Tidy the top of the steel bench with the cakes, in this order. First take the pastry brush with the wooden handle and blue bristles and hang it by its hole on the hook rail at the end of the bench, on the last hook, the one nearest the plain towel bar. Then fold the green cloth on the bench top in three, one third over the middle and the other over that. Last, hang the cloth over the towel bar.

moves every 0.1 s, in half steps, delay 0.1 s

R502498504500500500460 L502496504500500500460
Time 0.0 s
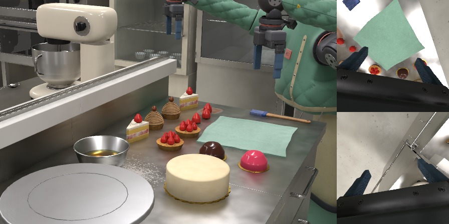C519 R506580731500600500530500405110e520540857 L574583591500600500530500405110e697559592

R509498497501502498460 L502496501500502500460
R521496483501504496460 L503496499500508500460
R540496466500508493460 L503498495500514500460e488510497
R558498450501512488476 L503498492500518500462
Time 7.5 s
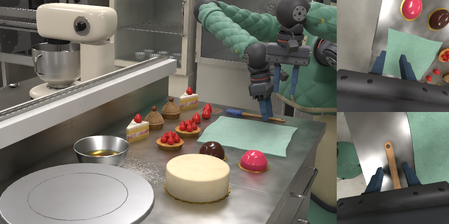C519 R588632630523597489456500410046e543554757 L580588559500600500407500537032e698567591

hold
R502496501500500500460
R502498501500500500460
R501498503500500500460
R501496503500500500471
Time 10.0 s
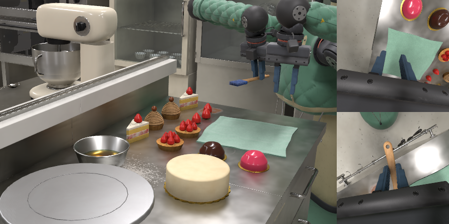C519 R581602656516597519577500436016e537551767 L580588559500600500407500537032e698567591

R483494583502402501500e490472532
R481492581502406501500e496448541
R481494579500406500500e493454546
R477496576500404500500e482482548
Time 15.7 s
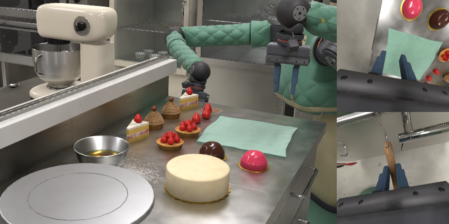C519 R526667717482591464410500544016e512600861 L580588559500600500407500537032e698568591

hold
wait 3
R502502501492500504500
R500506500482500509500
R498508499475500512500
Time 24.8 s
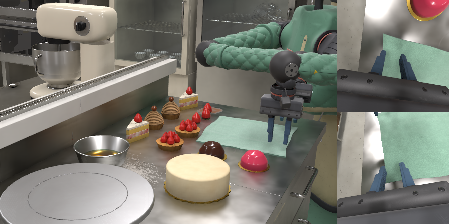C519 R598624604473571434408500538032e546597747 L580625559500600500407500537032e703579590

L502498504
R499504502507500497500 L503506502
R497512501513500495500 L504514501
R497518498516498494500 L504520501
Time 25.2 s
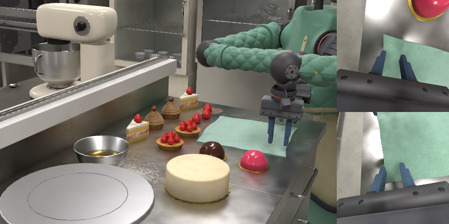C519 R597625604474573437408500538032e547597746 L580627559500600500407500537032e703579590

R497522498516498494500e516490484 L504520501
R497520501511500495500e512478486 L503516502
R501514503e508482491 L502510504
Re507494493 L502504504e489504498
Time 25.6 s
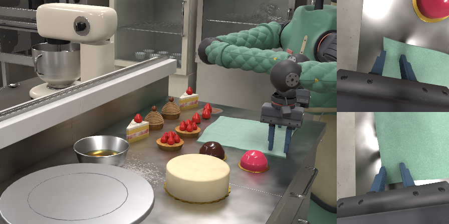C519 R597630603477580444407500538032e548594744 L581632559500600500407500537032e704580590

R501504503 L502504504500502500500
L502504501
hold
R499504502503500499494 L502502501500500500494
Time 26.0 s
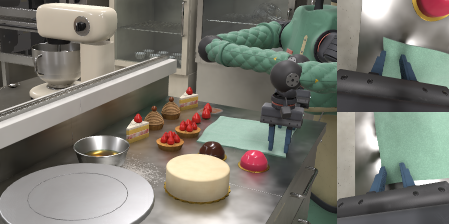C519 R597630603477579444407500537032e548592744 L581632559500600500407500538032e704581590

hold
R499504502500500500500
R501504503500500500494 L502502501498500499494
hold
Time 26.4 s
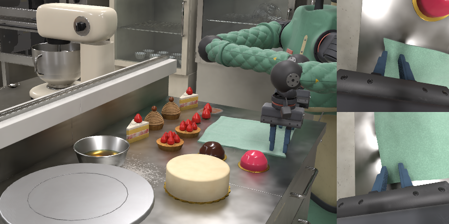C519 R597630603478580444407500537020e548592744 L581632559499600500407499538021e704581590

R502504501500500500494 L501502503500500500494
hold
R501504503500500500495 L502502501500500500495
hold
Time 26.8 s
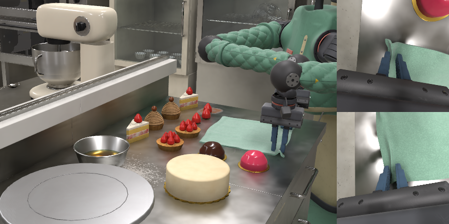C519 R597630603477579444407500537010e548592745 L581632559499600500407499538011e704581590

R501504503503500499497 L502502501498500499497
hold
R502504501501500498497 L502502501500500500497
hold
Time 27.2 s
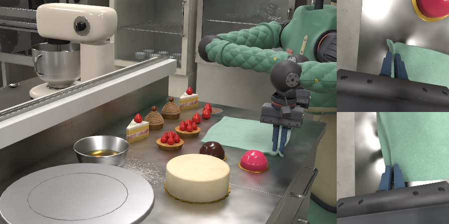C519 R597630603478580444407500537004e548592744 L581632559500600500408500538005e704581590

hold
hold
L502502501498500499497
R501504503502500501504 L502502501499500497504
L503504502501500498504
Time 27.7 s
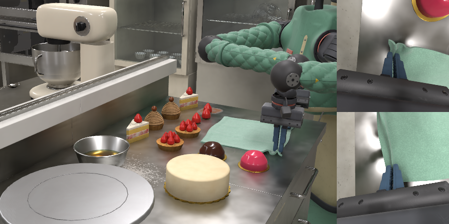C519 R597630603478580444407500537004e548592745 L581632559499600500407499538004e704581590

L503504502500500500500
hold
hold
hold
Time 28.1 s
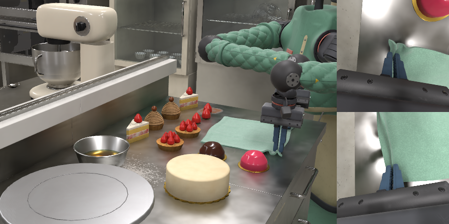C519 R597630603477580444407500537004e548592744 L581632559499600500407499538005e704581590

R498492503499500497500 L498490503499500497500
R495478504499500494500 L494476506497500493500
R484464509497500491500 L484464509495500489500
R473454515495500487500 L475454515495500487500
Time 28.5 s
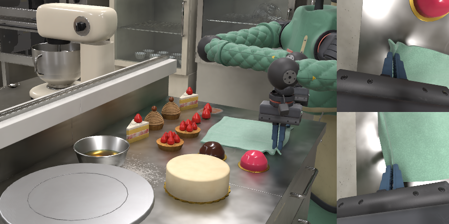C519 R596628603480580444407503537004e547592745 L579629559503600499407503538004e702580590

R465462520492500483500 L467458521492500483500
R462472520491500482500 L459470521491500482500
R460488519492500480500 L458488520492500480500
R462502518492500480500 L464502517492500480500e420464504
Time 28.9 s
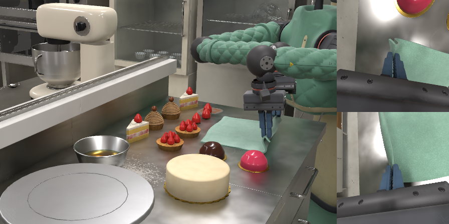C519 R587621607490579439409517537004e541595753 L571622563516599494409517537004e689573589

R466514515492500483500 L467512516492500483500e426470506
R471516514493500486500 L470514516493500486500e431478506
R477514513495500487500 L477514513495500487500
R482512512495500489500 L482510512495500489500
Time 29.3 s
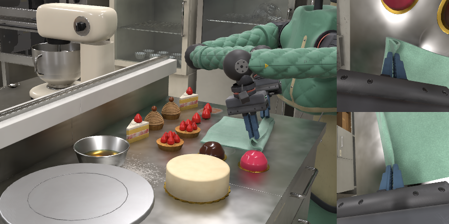C519 R580624610500576435412530536004e535604761 L564626566528595489412530536004e676566590

R490504508 L490504508
L498498503498500499500
hold
L503496502
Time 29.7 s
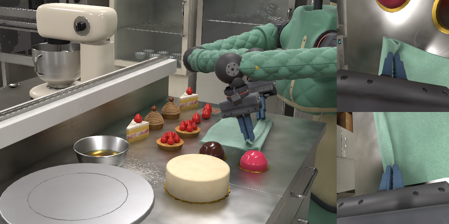C519 R578626611503575434413534535004e534608764 L562627567532594487413534535004e670565591

R501498503500500500528 L502496504500500500528
L501496503
hold
hold
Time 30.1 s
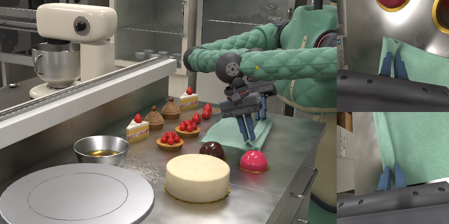C519 R577626611502575434413534535021e534608764 L562627567531594487413534535019e670565591

hold
hold
hold
hold
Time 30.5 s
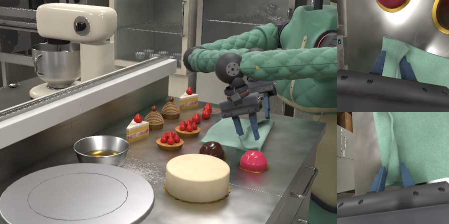C519 R578626611503575434413534535032e534608764 L562627567532594487413534535032e670565591

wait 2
R497496505503500507500 L497496505503500507500
R490496508505500513500 L490496508506500516500
R484496509509500523500 L484496509509500523500
R481496511511500527500 L481496511511500527500
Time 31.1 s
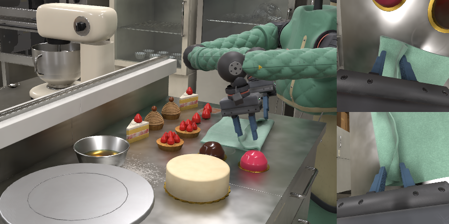C519 R576626611497577436411527536032e534605763 L560627567524597490411526536032e672566590

R471496514513500528500 L470496516511500529500
R462496518512500525500 L459496521511500527500
R454490522514500519500 L450490524508500520500
R453486524516500508500 L450482524505500513500e461486505
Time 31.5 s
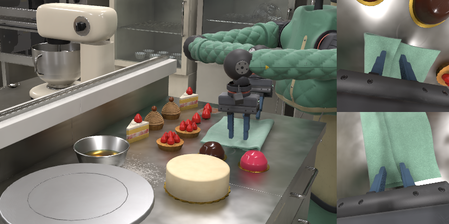C519 R569626614482580443407505537032e533595763 L552627571505600498407505538032e676569590

R451480522519500501500 L450478524
R453478524521500495500 L451476522
R457490521516500494500 L455490523
R460504519509500497500 L457502521
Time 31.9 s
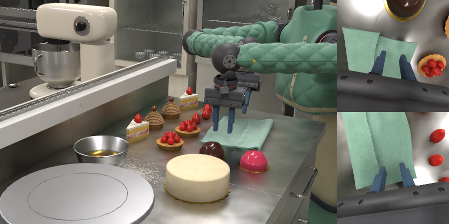C519 R558622619482588455407500537032e532588764 L541623575500600500407500538032e668565591

R467510516 L467510516
R477508513 L477510513
R490502508 L490502508
hold
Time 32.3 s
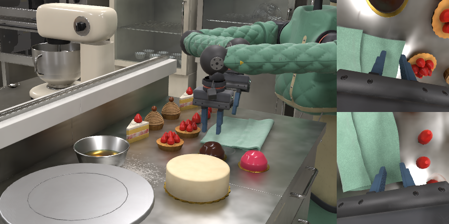C519 R551625621483589458407500537032e530589767 L534626578500600500407500538032e661564592

R503496502 L503496502
hold
R501498503 L501498503
R502506504 L502506504500498500500
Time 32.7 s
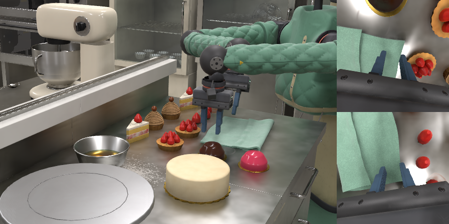C519 R551625621483589458407500537032e530589767 L534626578500600500407500538032e660564592

R506514506500498500500 L504514505
R506518506 L505518503499498502500
R503520507500498500500 L503516502499498502500
R502516504 L502514504e482502502
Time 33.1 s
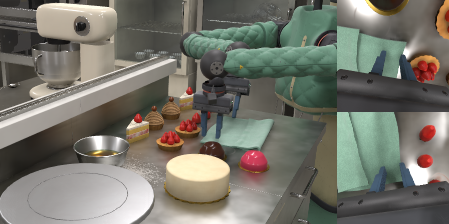C519 R552629622483589458407500536032e530591768 L534630578500600500407500536032e661566592

R501512503 L502510504
L502502504
hold
hold
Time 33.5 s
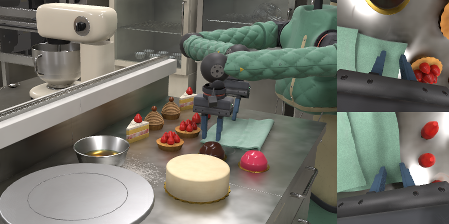C519 R552631622484589457407500536032e530593768 L534632579500600500407500536032e661566592

R501504503501500498494 L502502501500500500494
hold
hold
R502504501502500501494 L501502503500500500494
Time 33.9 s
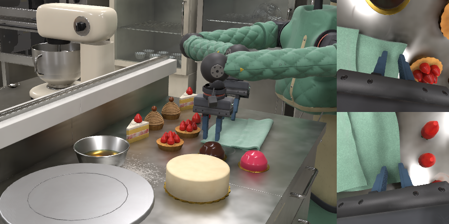C519 R552631622484589457407501536026e530593768 L534632579500600500407500536026e661566592

hold
R499504502500500500494 L501502503500500500494
hold
R501504503500500500495 L502502501500500500495
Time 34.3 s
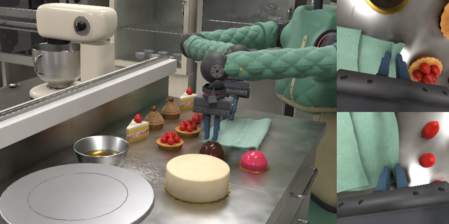C519 R552631622484589457407500536015e530593768 L534632579500600500407500536015e661566592

hold
R501504503502500501497 L502502501500500500497
hold
R499504502500500500497 L501502503500500500497
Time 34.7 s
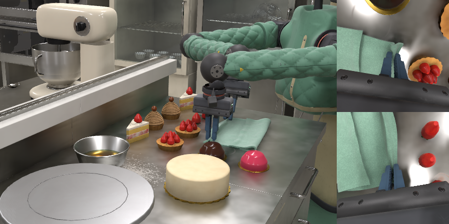C519 R552631622484589457407500536006e530593768 L534632579500600500407500536008e661566592

hold
hold
hold
L502502501500500500497
R501504503503500499504 L502502501500500500504
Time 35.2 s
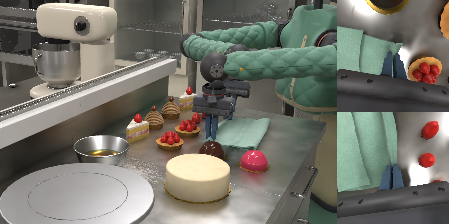C519 R552631622484589457407500536004e530593768 L534632579500600500407500536005e660566592

L502502501500500500504
hold
hold
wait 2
R504488501501502503500 L504486501501500503500
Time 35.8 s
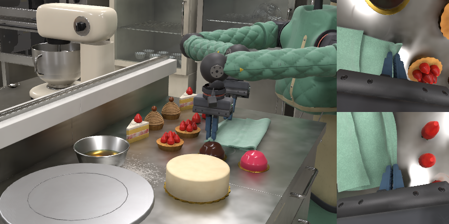C519 R552631622484589458406500535004e530593768 L534632579500600500407500536005e660566592

R508472498503502507500 L510470500501500506500
R523458494505500511500 L523456494502500511500
R537450491505500513500 L538450490504498515500
R549454488507500519500 L548454486508498517500
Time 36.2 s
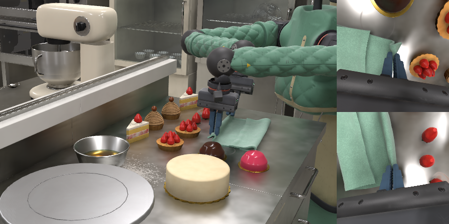C519 R555625621479589460407494536004e531589765 L537626577494600502407494536005e666566591

R551466486507500519500 L549466485508500520500
R547484484507500519500 L547486484507502519500
R543502486507500519500 L543502486508500517500
R539514488508500517500 L539514488508500517500
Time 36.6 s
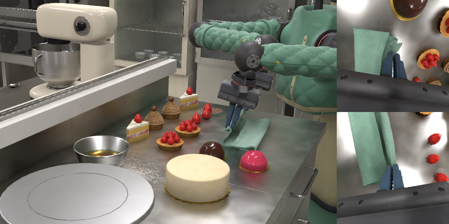C519 R565620617466587464409479535004e538579756 L548621573480598507409479535005e682572589

R539516488506500516500 L539518488506500516500
R536516490505500513500 L536516490505500513500
R526512494505500511500 L526512494505500511500
R514506500503500507500 L513506499
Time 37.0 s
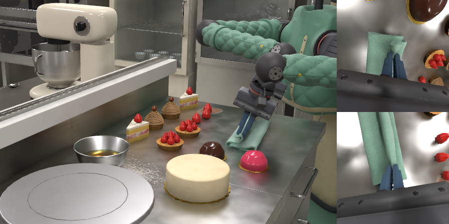C519 R573624614457585468412468534004e545576749 L556625570470595512412467534005e695579589

R503500502 L503500502499500502500
hold
hold
R503496502 L503496502
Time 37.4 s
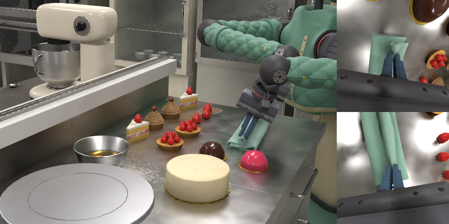C519 R574625614456584469412466534004e547576747 L556626570468594512412466534005e698580589

hold
R503496502 L503496502
L502496501
R502496504
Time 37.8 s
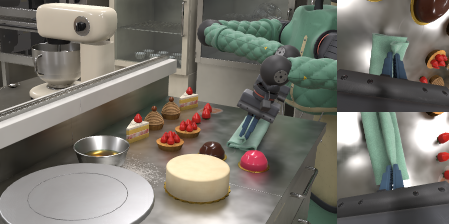C519 R574625613455584469412466534004e547575747 L557626570468594512412466534005e699580589

hold
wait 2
R503496502500500500528 L502496504500500500527
hold
hold
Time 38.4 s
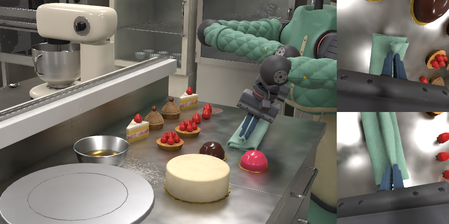C519 R574625613456584469412466534006e547575747 L557626570468594512412466534005e698580589

hold
R501498503
hold
R501496503
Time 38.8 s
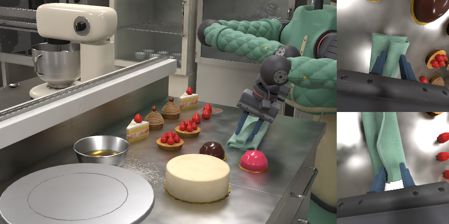C519 R574625613456584469412466534032e547575746 L557626570468594512412466534032e698580589

Re509504490
hold
hold
hold
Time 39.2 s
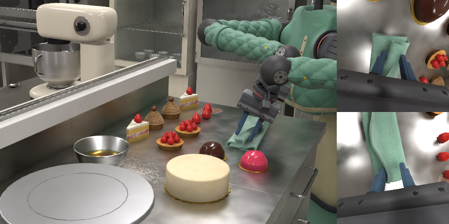C519 R574625613455584469412466534032e547575747 L557626570468594512412466534032e698581589

hold
hold
L501494503
hold
L501496503
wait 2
R501498503496500492500 L499496504495500489500e469478499
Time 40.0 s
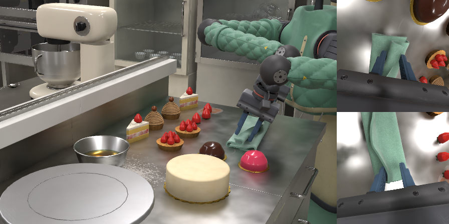C519 R574625613456584469412466534032e547575747 L557626570468594512412466534032e698581589

R502498504492500483500 L498498503490500476500
R499498504491500477500 L495498504489500471500
R501498503493500478500 L497502505489500471500
R507498500492500480500 L501500503489500471500
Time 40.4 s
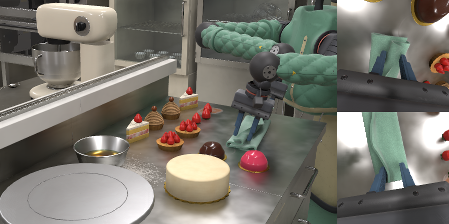C519 R574625614465587465409477535032e544579750 L556626570482598507408481535032e691575589

R511498498492500480500 L506498502491500474500
R514496497492500483500 L513498499492500483500
R517498497495500487500 L519496496495500489500
R523496494495500489500 L529494493497500493500
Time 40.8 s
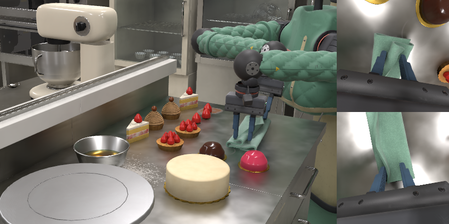C519 R576625613478589460407493536032e541586752 L557627570501600500407501536032e683571589

R530496491496500492500 L536494490499500494500
R534498492 L539494488
R533498491499500497500 L538492487
R530494491 L534492489499500502500
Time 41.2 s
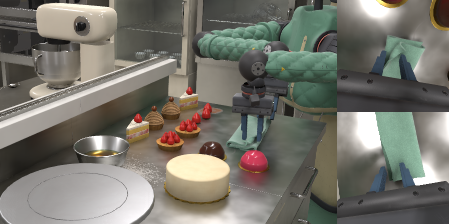C519 R582625611483589458407500536032e543588750 L564627567505600499407505536032e687573589

R523494494 L525492495501500503500
R513494499 L516494498
hold
hold
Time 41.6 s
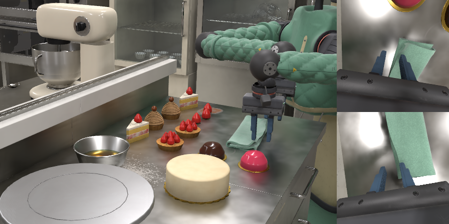C519 R587625609484589458407500536032e545588748 L569626565503600499407503536032e692576589

hold
R499490502499508497538 L517490497
R496484502500516490500 L530480491
R495476504500526483500 L532456492
